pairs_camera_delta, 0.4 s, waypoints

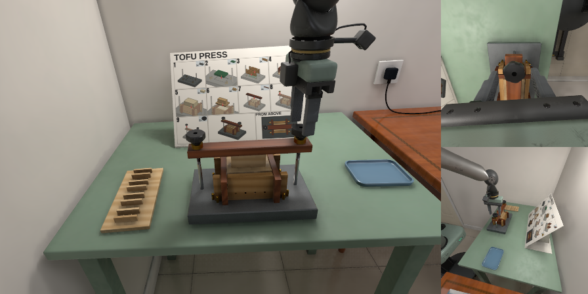R 158 -49 485, 6 86 50, 10 49 -86, 54. Base. Camera 1156, -6 -86 -50

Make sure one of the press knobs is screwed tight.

position x=-35 y=-25 z=-15 rotation rx=-0.6 ry=-4.2 rz=-3.0 | base forward=+0 left=+0 turn_left=+0.0
